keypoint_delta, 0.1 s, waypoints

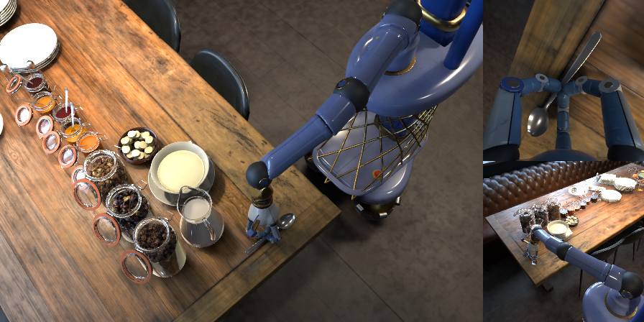R 0 1374 500, 6 94 -35, -62 31 72, 2, tips 0 -13 132, 5 4 129, -6 3 129. Camera 2139, -5 87 48, 100 6 0

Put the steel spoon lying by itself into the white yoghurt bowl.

R501480500495503503500499497t500514490i486491487m513493488
